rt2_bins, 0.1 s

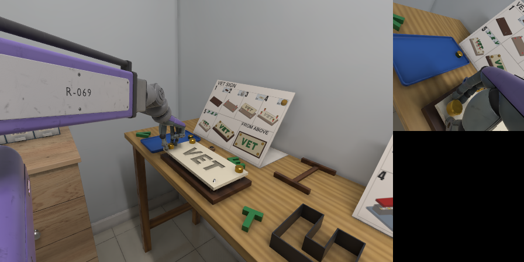R 548 372 68, -1 -1 -100, 93 38 -1, 31, tips 15 24 122, 24 70 123, 6 71 123, -8 31 78, -19 32 70. Base. Camera 186 -230 391, 59 73 -36, 78 -62 2

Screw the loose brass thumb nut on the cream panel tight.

0 128 128 128 129 128 164 170 128 128 128 128 128 128 128 128 128 128 128 128 128 128 128 128 128 128
